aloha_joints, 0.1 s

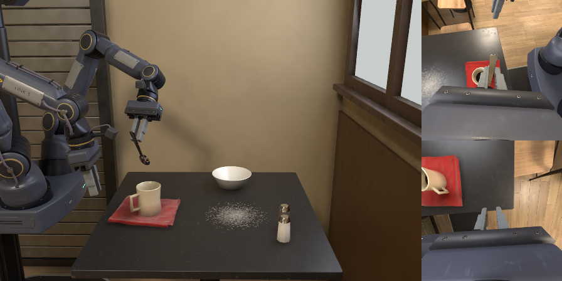R joints -20 -5 -34 116 -24 55 -5, 353 -349 922, 18 0 -98, 0 -100 0, 20. L joints -30 33 -1 86 25 63 94, 421 -102 993, -17 -62 -76, -96 27 1, 12. Torso joints 412. Camera 687 -1366 1365, -2 96 -29, 100 2 -1
[-0.524, 0.575, -0.019, 1.501, 0.434, 1.101, 1.638, 0.11, -0.348, -0.094, -0.601, 2.033, -0.418, 0.954, -0.087, 0.18, 0.412]

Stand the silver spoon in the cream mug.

[-0.507, 0.696, 0.021, 1.418, 0.511, 1.042, 1.603, 0.00, -0.348, -0.095, -0.601, 2.033, -0.418, 0.955, -0.086, 0.18, 0.412]
